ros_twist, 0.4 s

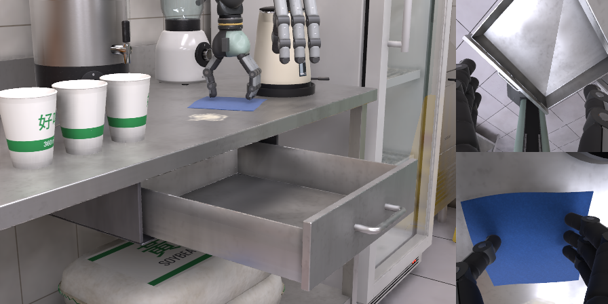R 571 -452 846, -2 1 -100, -91 40 2, 78, tips 0 -49 145, 23 47 146, 0 47 146, -23 47 146. L 558 50 995, 0 0 -100, 0 -100 0, 126, tips 0 76 145, 23 -74 147, 0 -74 147, -23 -74 147. Camera 802 1039 1090, -14 -96 -25, -99 15 0

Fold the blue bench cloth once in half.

right_twist: {linear: {x: 0.001, y: -0.001, z: -0.015}, angular: {x: 0.00, y: 0.00, z: 0.00}}
right_gripper: {position: 0.078}
right_thumb: {thumb_x: 0.000, thumb_y: 0.000, thumb_z: 0.000}
right_index: {index_x: 0.000, index_y: 0.000, index_z: 0.000}
right_middle: {middle_x: 0.000, middle_y: 0.000, middle_z: 0.000}
right_ring: {ring_x: 0.000, ring_y: 0.000, ring_z: 0.000}
left_twist: {linear: {x: 0.000, y: 0.000, z: 0.000}, angular: {x: 0.00, y: 0.00, z: 0.00}}
left_gripper: {position: 0.126}
left_thumb: {thumb_x: 0.000, thumb_y: 0.000, thumb_z: 0.000}
left_index: {index_x: 0.000, index_y: 0.000, index_z: 0.000}
left_middle: {middle_x: 0.000, middle_y: 0.000, middle_z: 0.000}
left_ring: {ring_x: 0.000, ring_y: 0.000, ring_z: 0.000}
